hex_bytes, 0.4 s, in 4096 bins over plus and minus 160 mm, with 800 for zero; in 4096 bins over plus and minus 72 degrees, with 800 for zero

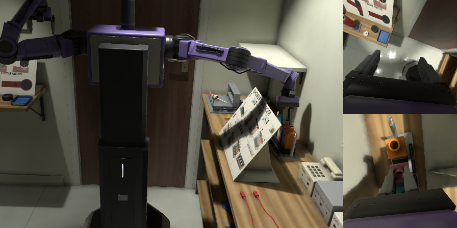R 585 694 1505, 2 94 -35, -100 0 -6, 23. L -631 378 1788, -15 90 41, 98 7 21, 94. Base. Camera 828, 2 41 91, 100 -5 0

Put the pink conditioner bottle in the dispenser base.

7FC80380A803805800943800800800800800800000800800800
